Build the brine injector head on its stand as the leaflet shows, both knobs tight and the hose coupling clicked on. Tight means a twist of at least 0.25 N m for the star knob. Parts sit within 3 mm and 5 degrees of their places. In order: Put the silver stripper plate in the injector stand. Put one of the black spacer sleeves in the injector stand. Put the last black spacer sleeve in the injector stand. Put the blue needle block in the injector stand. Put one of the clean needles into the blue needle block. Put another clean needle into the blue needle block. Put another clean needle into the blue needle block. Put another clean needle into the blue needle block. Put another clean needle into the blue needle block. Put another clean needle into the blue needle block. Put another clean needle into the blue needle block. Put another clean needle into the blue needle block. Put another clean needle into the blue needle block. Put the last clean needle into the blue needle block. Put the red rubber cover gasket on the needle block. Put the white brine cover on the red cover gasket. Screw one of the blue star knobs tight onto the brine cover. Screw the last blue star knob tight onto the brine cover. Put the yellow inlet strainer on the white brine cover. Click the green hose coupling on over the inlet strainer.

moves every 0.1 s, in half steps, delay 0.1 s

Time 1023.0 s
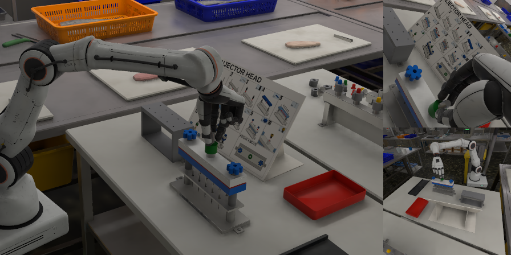C528 R520684587500600500546500589014t522549677i533585678m509584678r486557594l470556584e410630580

Rt499502500i500499500m500498500r500501500l501500500
Rr500501500
Rt500501500i500499500
Rt501505498i500498499m500498499r500500496l500500497
Ri500496499
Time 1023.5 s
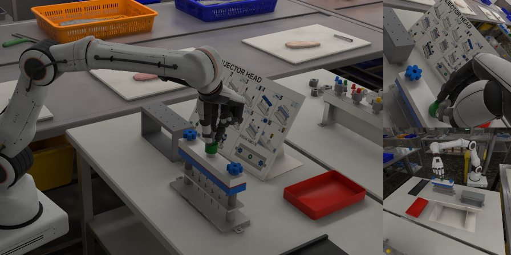C528 R520684587500600500546500589010t521551677i533582678m509582678r486558594l470556584e410630580

Rt500503499r500500496l500500496
Rt500501500i500497500m500499500r500501497l500501498
R496500500r500501499
Rt500501500i499499499m500500501
R497500499r500500501l500499501
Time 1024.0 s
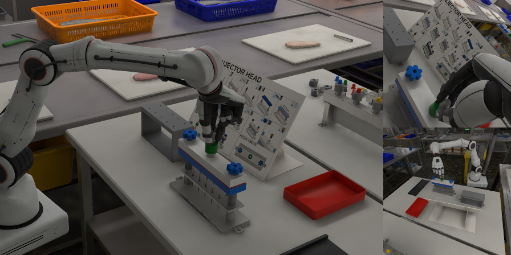C528 R520684587501600500546500589008t521551676i534580678m509581677r486558588l470557580e410630580

R497502499r500499502l500499502
R498506501i500499500m500501500
R498508501t500501500r500500502l501500502
R498510501
R498510501
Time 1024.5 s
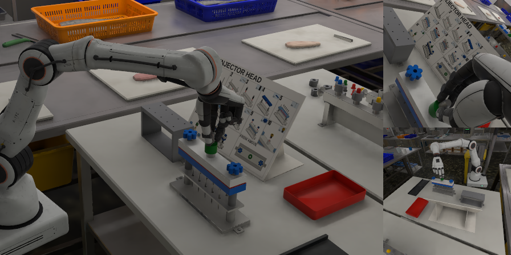C528 R520684587501600500546500589009t521551677i534580678m509581677r486557591l470556582e410630581

R497510499r500500501
hold
Rl500500501
hold
R498510501
R500512500
R500514500
R499516498
